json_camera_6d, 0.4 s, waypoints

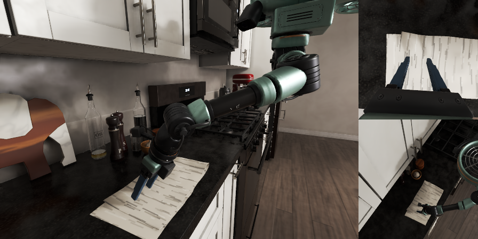R -101 193 466, -41 78 46, 52 -22 83, 46. Camera 1246, -3 -97 -24
{"arm": {"position": [-0.101, 0.193, 0.466], "rotation": [-0.750, -0.581, 0.317, 0.518, -0.219, 0.827], "gripper": 0.046}}

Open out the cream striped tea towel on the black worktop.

{"arm": {"position": [-0.114, 0.204, 0.431], "rotation": [-0.738, -0.587, 0.334, 0.540, -0.216, 0.814], "gripper": 0.045}}
